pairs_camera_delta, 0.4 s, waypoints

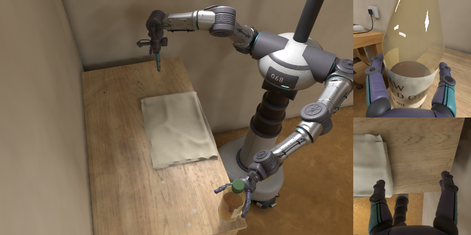R -81 -221 1164, -7 61 79, -29 -77 57, 83, tips 0 -50 96, 8 50 97, -8 49 97. L 154 242 860, -70 59 -39, -71 -55 44, 83, tips 0 49 96, 8 -48 97, -8 -48 97. Camera 1790, 0 -62 -78

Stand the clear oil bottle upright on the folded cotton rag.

R: position x=+0 y=+0 z=+0 thumb thumb_x=+0 thumb_y=+0 thumb_z=+0 index index_x=+0 index_y=+0 index_z=+0 middle middle_x=+0 middle_y=+1 middle_z=+0 | L: position x=+0 y=+1 z=-2 rotation rx=-0.1 ry=-0.2 rz=-0.1 thumb thumb_x=+0 thumb_y=+0 thumb_z=+0 index index_x=+0 index_y=+0 index_z=+0 middle middle_x=+0 middle_y=-1 middle_z=+1
